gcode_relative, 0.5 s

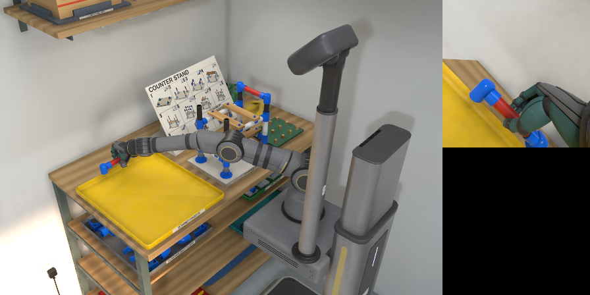R 721 287 66, 39 -1 -92, 92 -1 39, 15, tips 13 22 104, 18 49 106, 3 50 105. Base. Camera -541 1062 1097, 56 -60 -57, -73 -68 0

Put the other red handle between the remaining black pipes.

G91 G1 X0.3 Y-0.6 Z7.1 A0.0 B0.0 C1.0 S0.0
